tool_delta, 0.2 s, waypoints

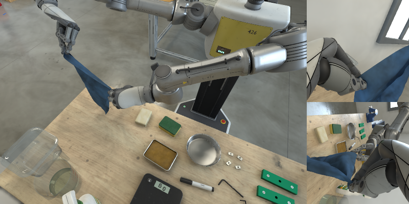R -319 393 527, -16 76 -63, 98 7 -17, 0, tips 17 43 135, 18 54 135, 7 48 68, -11 47 60. L -154 502 419, -64 52 56, 73 21 65, 0, tips 17 -44 135, 18 -57 136, 7 -49 67, -11 -47 60. Camera 759, 1 80 60, 100 -1 0

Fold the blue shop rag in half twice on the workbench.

R501475526509504514501t505538481i507466481m500500500r500499500 L505481493511498498500t505463482i508535481m500501501r500500500
